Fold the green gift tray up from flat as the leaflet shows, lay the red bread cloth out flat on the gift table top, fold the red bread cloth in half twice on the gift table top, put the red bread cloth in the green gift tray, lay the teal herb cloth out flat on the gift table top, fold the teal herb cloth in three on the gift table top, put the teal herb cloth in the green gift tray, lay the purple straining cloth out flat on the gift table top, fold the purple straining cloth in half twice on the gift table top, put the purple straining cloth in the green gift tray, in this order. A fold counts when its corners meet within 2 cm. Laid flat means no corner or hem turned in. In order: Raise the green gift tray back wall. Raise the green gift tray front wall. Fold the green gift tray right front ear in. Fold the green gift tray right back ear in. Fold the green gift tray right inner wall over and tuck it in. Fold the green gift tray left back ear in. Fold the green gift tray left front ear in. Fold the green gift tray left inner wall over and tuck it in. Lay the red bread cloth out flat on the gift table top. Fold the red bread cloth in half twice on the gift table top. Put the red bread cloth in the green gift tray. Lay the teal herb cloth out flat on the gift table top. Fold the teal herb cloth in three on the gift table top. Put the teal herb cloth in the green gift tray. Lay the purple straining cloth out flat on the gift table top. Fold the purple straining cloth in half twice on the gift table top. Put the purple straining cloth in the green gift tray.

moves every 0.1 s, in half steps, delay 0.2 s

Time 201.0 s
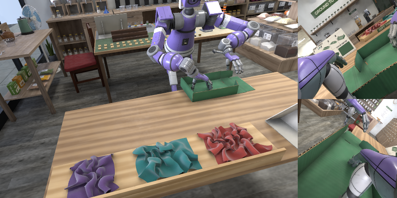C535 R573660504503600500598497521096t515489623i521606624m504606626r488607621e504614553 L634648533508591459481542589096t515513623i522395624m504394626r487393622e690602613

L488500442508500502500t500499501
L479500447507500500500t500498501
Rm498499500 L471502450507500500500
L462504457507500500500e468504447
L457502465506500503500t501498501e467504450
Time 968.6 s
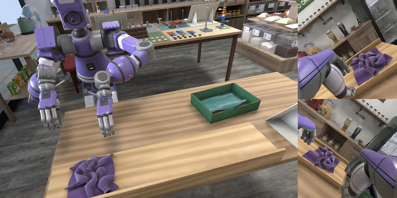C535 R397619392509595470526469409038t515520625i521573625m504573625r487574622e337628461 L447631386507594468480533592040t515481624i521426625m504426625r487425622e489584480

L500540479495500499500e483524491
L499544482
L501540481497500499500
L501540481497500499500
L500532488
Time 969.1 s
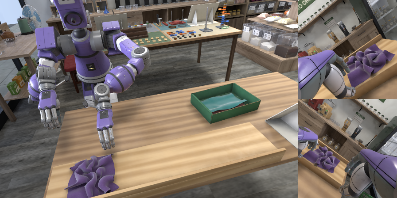C535 R397619392509595470526469409038t515520625i521573625m504573625r487574622e337629460 L446642379508593465479536591040t515481624i521426625m504426625r487425622e483590477

L498524497
L500522500
L501520502
L501520502
L500520500497500499500i500499500r500501500
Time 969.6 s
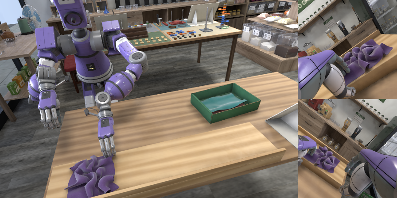C535 R397620392509595470526469409038t515520625i521573625m504573625r487574622e337629460 L446649376508593464479537591040t515481624i521426625m504426625r487425622e480595476

L499514503492500498500t500496500i500502500m500501500r500505500
L498510508487500498500t500499500i500501500r500501500
L497510511485500497500t500497500m500501500r500504500e508514509
L499510510484500496500t500493499i500504500m500504500
L499510510484500496500t500501500i499500500m500501500r500501500
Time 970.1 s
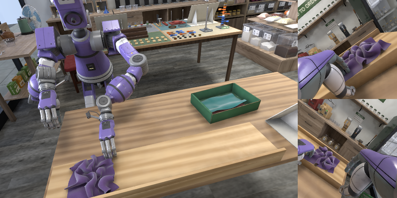C535 R397620392509595470526469409038t515520625i521573625m504573625r487574622e337629460 L446653376509591460480541589039t515479624i521426625m504425625r487428622e480599477

L497508511485500497500t500496500i500503500m500502500r500502500
L497508511485500497500t500503501i500502500m500503500r500498500
L498506508486500496500t500498500m500502500r500502500
L498506508487500498500t500493499i500505499m500503499
L499506510487500498500t500499500i500501500m500501500r500501500
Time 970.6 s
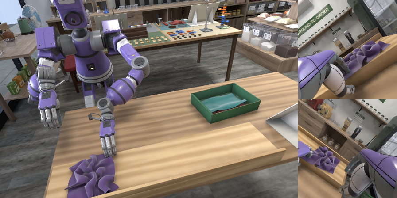C535 R397620392509595470527469409038t515520625i521573625m504573625r487574622e337629460 L446654379512583445482556581034t515476624i521427625m504426625r487430622e482604480

L500506509486500496500t500497500i500503500m500502500r500502500
L500506509488500495500t500505501i500502500m500503500r500498500
L499504505492500498500
Lm500503500
Li500502500
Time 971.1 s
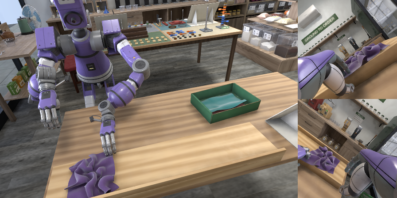C535 R397620392509595470526469409038t515520625i521573625m504573625r487574622e337629460 L445655380515575436484566573030t515473624i521428625m504428625r487432622e482609482

Li500502500m500503500
Li500502500
Lm500503499
Lt500499500m500502499r500503500
L502500496500500500500t500494499i500504499m500503499r500506500
L503498494t500496500i500504500m500504500r500504500
L502496492497500499500t500496500i500505500m500505500r500502500
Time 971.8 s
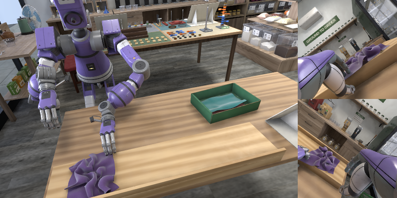C535 R397620392509595470526469409038t515520625i521573625m504573625r487574622e337629460 L445655380515574434484568572032t515476625i521430626m504429625r487431622e482609482

L502496492t500497500i500504500m500505500r500503500
L504494491497500499500t500496500i500505500m500505500
L502494492497500499500t500496499i500502499m500501499r500505500
L500492496t500501500i499500500m500501500r500502500
L500492500t500497500i500504500m500505500r500505500
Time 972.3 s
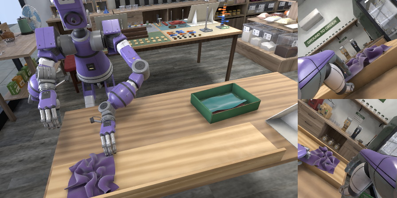C535 R397620392509595470526469409038t515520625i521573625m504573625r487574622e337629460 L446654378516572433484569570018t515470624i521436625m504436625r487437622e481609482

L500492500501500502500i500503501m500504501
L500494500503500501500i500504500m500505500r500506499e502488496
L500494500t500496500i500505500m500505500r500506499
L501494502t499496500i500506500m500505500r500506500
Li500505500m500505500r500505500
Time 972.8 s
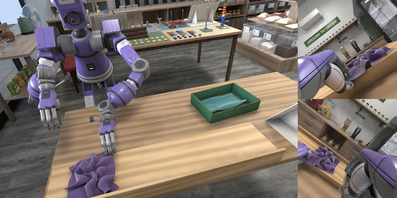C535 R397619392509595470526469409038t515520625i521573625m504573625r487574622e337629460 L446652378515573433484569571011t516466624i521440625m504441625r487443622e482608481

Lt500496500i500506500m500505500r500505500
Lt500496500i500506500m500506500r500505500
Lt500496500i500506499m500506500
Lt500495500i500506498m500505500
Lt500493500
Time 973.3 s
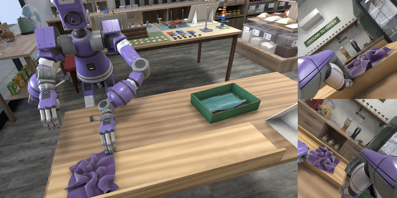C535 R397620392509595470526469409038t515520625i521573625m504573625r487574622e337629460 L446651378515573433484569571000t515462625i521448626m504449626r487452622e482607481

Lt501492498i499505499m500503499
L500496504503500501500t502484495i499508497m501505497
L500488512t503477491i498512495m501507496
L499482519503500501500
L500480521505500501500
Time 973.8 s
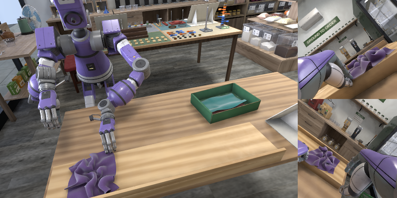C535 R397620392509595470526469409038t515520625i521573625m504573625r487574622e337629460 L446650379515573434484568572000t514461625i521450625m504452626r487453622e482607481

L502480529505500501500
L504480544i501513495e531484519
L505480553503500501500e534484524
L505478557e534484527
L504482544
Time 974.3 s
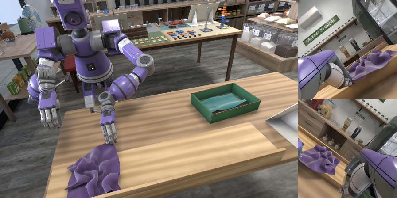C535 R397620392509595470527469409038t515520625i521573625m504573625r487574622e337629460 L446645388514576436483566574000t513461625i519451625m504453626r487453622e489604484

L503492521
L500500504
hold
hold
hold
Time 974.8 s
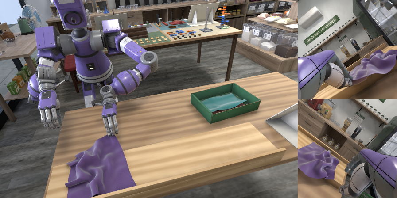C535 R397620392509595470526469409038t515520625i521573625m504573625r487574622e337628461 L447642395514576437483565574000t513461625i520451625m504453626r487453622e494601489

hold
hold
hold
hold
hold
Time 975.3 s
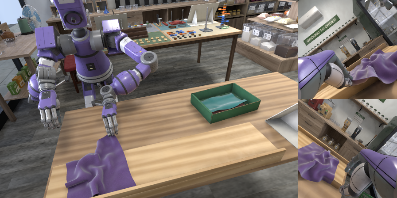C535 R397620392509595470526469409038t515520625i521573625m504573625r487574622e337628461 L447642395514576437483565574000t513461625i520451625m504453626r487453622e494601489

hold
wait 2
L503498517503500501500
L505498536
L507498544503500501500
L507498544503500501500
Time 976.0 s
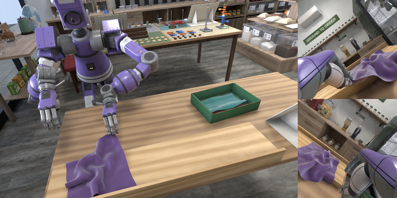C535 R397620392509595470526469409038t515520625i521573625m504573625r487574622e337628461 L447642397514577438483564575000t513461625i520451625m504453626r487453622e495601489

L504496544504500500500e521492520
L506498543504500500500e520490519
L507502540503502501500e520494523
L506506538503504501500
L506506535503506501500
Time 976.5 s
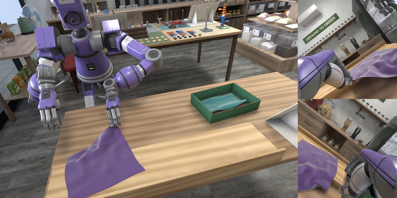C535 R397620392509595470526469409038t515520625i521573625m504573625r487574622e337629460 L449641409514579440483562577000t513460625i520451625m504453626r487453622e500600496

L508506534503506501500
L508506534504506500500
L506506531504506500500
L502504520503504501500
hold
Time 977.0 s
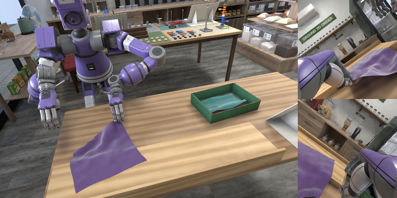C535 R397620392509595470527469409038t515520625i521573625m504573625r487574622e337629460 L451643419510580441487559579000t513460625i520451625m504452626r487453622e506600503

hold
hold
hold
hold
hold
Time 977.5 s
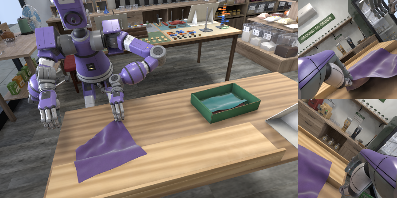C535 R397620392509595470526469409038t515520625i521573625m504573625r487574622e337629460 L451644421509581442488559580000t513460625i520451625m504452626r487453622e507599505

R518516520494490497500t500499500i500501500m500501500r500501500
R538532538487480494500t500498500i500503500m500503500r500503500
R543540547484476493500
R542538545486476492500t500498500
R542540545486476492500t500498500i500502500m500502500r500502500
R544542544486476492500t500497500
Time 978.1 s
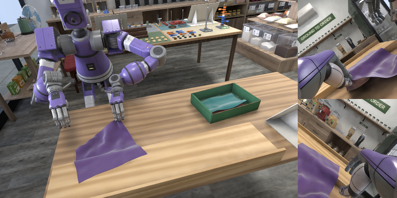C535 R404626399517592464537460416042t515519625i521576625m504576625r487576622e335635466 L451643421509581442488559580000t513460625i520451625m504452626r487453622e507599505

R545544546484476493500i500502500m500502500r500502500
R543542542487476494500
R540542537489480493500
R538546531491482492500t500499500i500501500m500501500r500501500
R537548529490482490500
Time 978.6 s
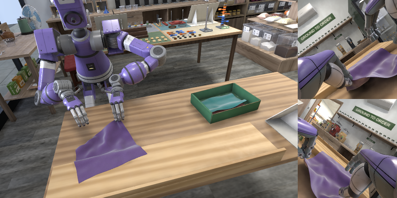C535 R415635409530586458550448430047t515516625i521578625m504578625r487578622e331643478 L451643421509581442488559580000t513460625i520451625m504452626r487453622e507599505

R535546526490482490500i500501500
R536548528491482492500
R533544525493484492500t501499500
R521526516494490494500
R506510506
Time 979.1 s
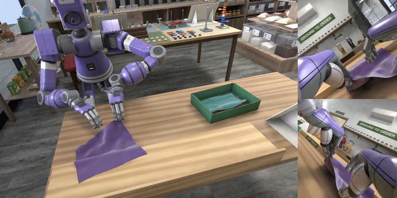C535 R427649418545578456556437446049t514515625i521579625m504579625r487579622e329648487 L451643421509581442488559580000t513460625i520451625m504452626r487453622e507599505

hold
hold
R512502493
R525506488
R531508485
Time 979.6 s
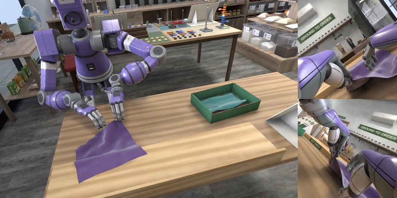C535 R429651419548576456557435449050t515514625i521579625m504579625r487579622e329649489 L451643421509581442488559580000t513460625i520451625m504452626r487453622e507599505

R529510486t500502500i500499500
R524506482t500501500m500499500
R523502475r501499500
R524502473t500505500i500497500m500498500
R520502475t500501500i500499500m500499500r500499500
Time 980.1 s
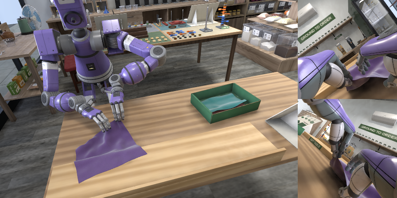C535 R436653414548576456557435449048t515515625i521578625m504579625r487579622e336649486 L451643421509581442488559580000t513460625i520451625m504452626r487453622e507599505

R512500484
hold
hold
hold
R505498497t500502500i500498500m500499500r500495500
R511496491r500493500
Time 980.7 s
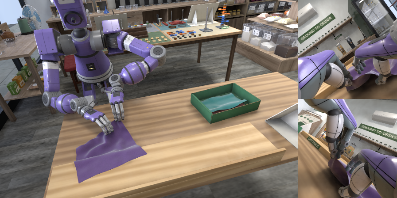C535 R440653410548576456557435449046t515517625i521577625m504577625r487578622e341647482 L451643421509581442488559580000t513460625i520451625m504452626r487453622e507599505

R516496488t500501500i500499500r500496500
R516496491t500502500i500499500m500499500r500496500
R507494496i500497500m500498500r500498500
R498494501t500505500i500495500m500495500r500496500
R497492502t500505500i500495500m500495500r500496500 L500500500
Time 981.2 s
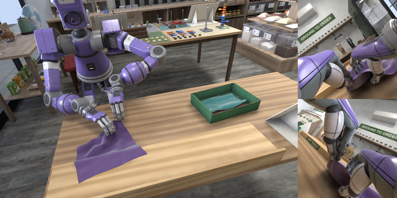C535 R443652408548576456557435449042t515518625i521575625m504576625r487572622e344646480 L451643421509581442488559580000t513460625i520451625m504452626r487453622e507599505

R497494502t499507500i500493500m500493500r500494500
R497494502r500494500
R495494503t500507500i500494500m500493500r500494500
R495494503i500494500r500495500
R495496503t500505500i500494500m500495500r500494500
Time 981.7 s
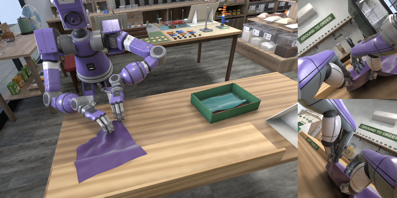C535 R442650409548576456557435449026t515526625i521567626m504568625r487564622e343646480 L451644421509581442488559580000t513460625i520451625m504452626r487453622e507599505

R496498505t500505500i500494500m500495500
R496500505t500505500i500494500m500495500r500495500e491498496
R495500503t500505500i500494500m500495500r500494500e491496496
R495498503t500505500i500494500m500495500r500494500
Rt500505500i500494500m500495500r500494500
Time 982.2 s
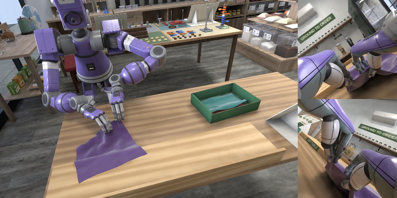C535 R441650410548576456556435449010t515534625i521558626m504560625r487556622e341646480 L451644421509581442488559580000t513460625i520451625m504452626r487453622e507599505

Rt500506500i500494499m500495500r500494499
Rt500506500i500493499m500494500
Rt500507499m500494499
Rt500508499m500494499
Rt500506498m500499499
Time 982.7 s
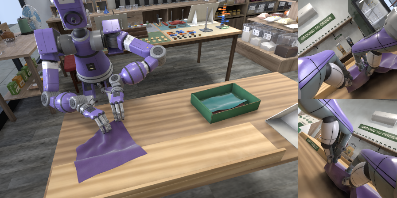C535 R440649410548576456556435449000t515539626i521552626m504552626r487548621e340646480 L451644421509581442488559580000t513460625i520451625m504452626r487453622e507599505

hold
Rm501499499
Rt501507498
hold
R497500499t501506498
R491500500t501503499i500501500m500502500r500504501
R483498498500502500500t500499499i500509502m500505500r500508501
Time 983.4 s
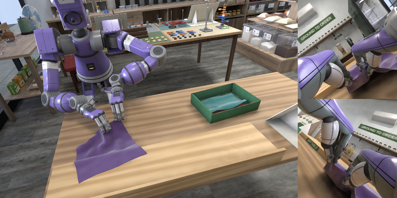C535 R440649410548576456557435449000t515539626i521550625m504551625r487547621e340646480 L451644421509581442488559580000t513460625i520451625m504452626r487453622e507599505

R474496494500508500500t501498499i500510501m500506500r500509500
R467496491500512500500i500511501
R463496491500512500500
R466496492500510500500i500504499
R472496491500510500500i500498499
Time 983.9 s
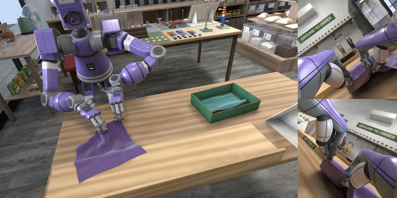C535 R435649409546576454554435446004t515537625i521556627m504556625r487556621e338647482 L451644421509581442488559580000t513460625i520451625m504452626r487453622e507599505

R474496492500510500500
R475496493500510500500i500497499
R475496493500510500500
R475496493500510500500
R481496495
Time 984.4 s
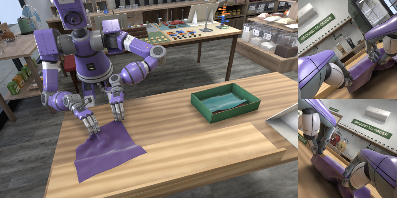C535 R427648407542576451549435442005t516537624i521557626m504557625r487557621e336649486 L451644421509581442488559580000t513460625i520451625m504452626r487453622e507599505

R489498497500504500500
hold
hold
hold
hold
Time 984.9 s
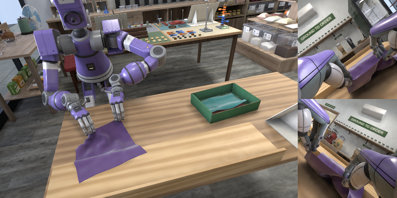C535 R422647406539576448545435439005t516537624i521557625m504557625r487557621e335649488 L451644421509581442488559580000t513460625i520451625m504452626r487453622e507599505

R502498499t499501500i500499500m500499500r500499500
R502496496t499505500i500495500m500495500r500495500
hold
Rt500505500i500495500m500495500r500495500
Rt500506500i500494499m500495500r500495500
Rm500495500r500495500
